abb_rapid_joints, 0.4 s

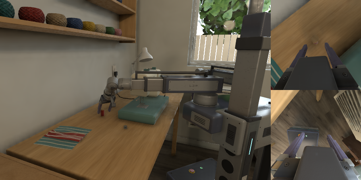R joints 0 2 8 0 -90 0, 460 -171 10, 0 0 -100, 0 -100 0, 80. L joints 70 79 52 29 -74 -65, 363 689 48, 54 9 -84, 16 -99 0, 62. Torso joints 509. Camera -635 917 436, 89 -39 -24, -40 -92 2
T_ROB_R: MoveAbsJ [0.2,2.3,7.5,0.0,-90.0,-0.2], vmax, fine, tool0;
T_ROB_R: g_MoveTo 80.0;
T_ROB_L: MoveAbsJ [69.6,78.8,52.3,29.3,-74.3,-64.6], vmax, fine, tool0;
T_ROB_L: g_MoveTo 61.7;
Set_torso [508.7];

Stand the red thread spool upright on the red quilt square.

T_ROB_L: MoveAbsJ [66.3,88.3,61.9,26.2,-74.2,-61.2], vmax, fine, tool0;
